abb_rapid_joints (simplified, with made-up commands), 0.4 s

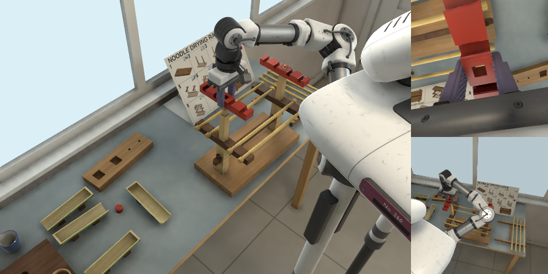R joints 39 108 -63 118 -60 103 -111, 573 155 367, 0 0 -100, -29 96 0, 33. Torso joints 681. Base. Camera -159 610 1100, 61 -32 -72, -47 -88 0
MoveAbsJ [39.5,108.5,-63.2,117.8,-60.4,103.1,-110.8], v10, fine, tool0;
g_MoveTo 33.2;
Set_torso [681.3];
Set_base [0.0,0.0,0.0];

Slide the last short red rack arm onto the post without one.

MoveAbsJ [39.8,107.6,-64.1,119.0,-61.4,102.3,-110.5], v20, fine, tool0;
g_MoveTo 0.0;
Set_base [0.0,-0.3,0.0];
